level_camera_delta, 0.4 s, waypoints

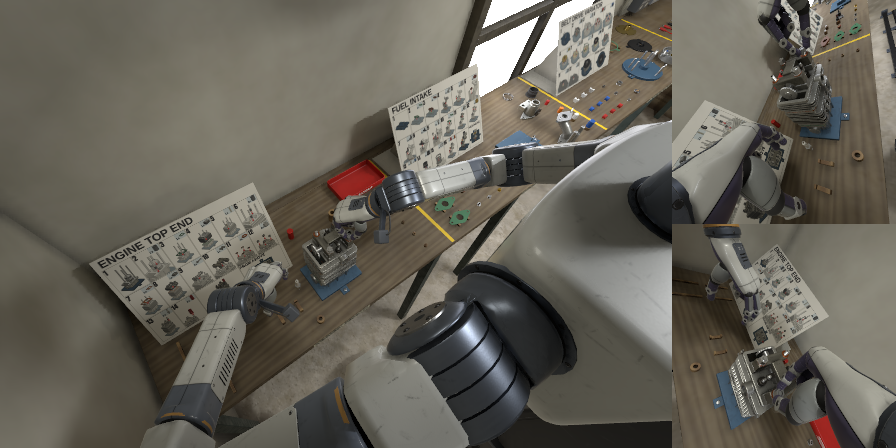R 30 720 428, 0 100 -1, -96 1 30, 1, tips 15 35 124, 17 57 126, 6 45 63, -10 42 56, -22 42 51. L -152 781 296, 0 100 0, -22 0 -98, 81, tips 15 2 124, 24 -95 125, 6 -95 125, -10 -40 66, -21 -39 59. Base. Camera 950, 0 84 54, 100 0 0

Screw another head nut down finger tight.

R501500501502524499499t505516494i502482493m500500500r500501500l501499501 L500500500500500500501t500500500m500500500r500500499l501501500 B500500500
